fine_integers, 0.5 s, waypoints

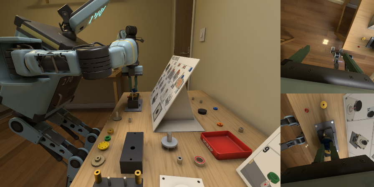R 485 -44 102, 0 0 -100, 100 0 0, 18. L 448 363 247, 0 0 -100, 0 -100 0, 110. Base. Camera 570 -757 297, -6 95 -30, 100 5 -5
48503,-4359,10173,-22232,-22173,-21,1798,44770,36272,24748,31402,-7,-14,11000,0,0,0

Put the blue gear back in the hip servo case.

48404,-4322,9181,-22228,-22171,-15,1232,44756,36272,24756,31403,-7,-13,11000,0,-4,-5
